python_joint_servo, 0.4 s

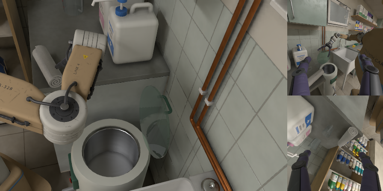R joints 37 75 -31 110 -57 12 -54, 418 -306 1114, 44 60 -67, -90 23 -37, 126, tips 0 -74 146, 0 74 147. L joints 38 61 -17 142 -37 22 -171, 265 105 1323, 6 -100 -8, -99 -7 13, 126, tips 0 75 146, 0 -74 147. Torso joints 630. Camera -153 -794 1772, 61 22 -76, 46 -88 12
right.servo_j([0.645, 1.300, -0.546, 1.915, -0.989, 0.205, -0.940])
right.gripper.move(0.126)
right.move_thumb(0.000, -0.074, 0.146)
right.move_index(0.000, 0.074, 0.147)
left.servo_j([0.657, 1.057, -0.302, 2.470, -0.646, 0.385, -2.992])
left.gripper.move(0.126)
left.move_thumb(0.000, 0.075, 0.146)
left.move_index(0.000, -0.074, 0.147)
torso.move(0.630)

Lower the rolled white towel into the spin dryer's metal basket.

right.servo_j([0.751, 1.107, -0.573, 1.829, -1.129, 0.345, -0.710])
left.servo_j([0.658, 1.056, -0.303, 2.472, -0.646, 0.384, -2.991])
